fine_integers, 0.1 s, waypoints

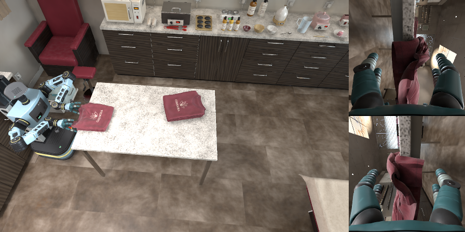R 518 -115 -12, 100 3 -8, -8 0 -100, 112, tips 19 -66 131, 19 66 131, -19 66 131, -19 -66 131. L 502 69 -11, 99 9 -9, 9 1 100, 112, tips 19 66 131, 19 -66 131, -19 -66 131, -19 66 131. Base. Camera 1521 -904 1540, -8 55 -83, 99 16 1
51780,-11496,-1216,-12805,12501,-11486,11170,1855,-6564,13109,1857,6604,13105,-1857,6594,13118,-1857,-6587,13113,50164,6925,-1081,12268,13492,12286,11170,1869,6600,13105,1857,-6604,13114,-1857,-6615,13125,-1857,6611,13105,0,0,0

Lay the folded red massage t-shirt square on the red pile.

51978,-11463,-1216,-12881,12606,-11455,11170,1855,-6588,13100,1857,6564,13115,-1857,6567,13142,-1857,-6577,13121,50361,6957,-1081,12275,13499,12284,11170,1868,6561,13117,1857,-6594,13122,-1857,-6605,13133,-1857,6601,13113,-43,18,-1
